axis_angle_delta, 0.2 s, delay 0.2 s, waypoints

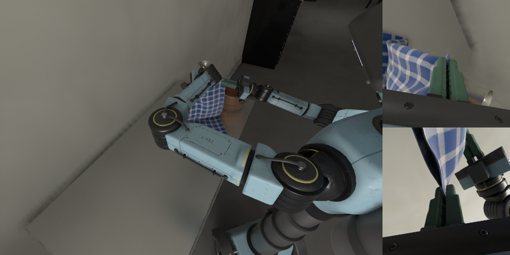R 576 118 287, 40 89 24, -86 45 -25, 3. L 617 284 251, 69 22 -69, 73 -13 67, 3. Camera -74 482 743, 65 -20 -73, -30 -96 -1

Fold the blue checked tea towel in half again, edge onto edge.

right position: 4.1 -0.2 2.0; rotation: 0.46 0.82 -0.33 6.6; gripper: 0.0
left position: 4.1 -0.2 1.0; rotation: -0.07 -1.00 0.05 2.6; gripper: 0.0
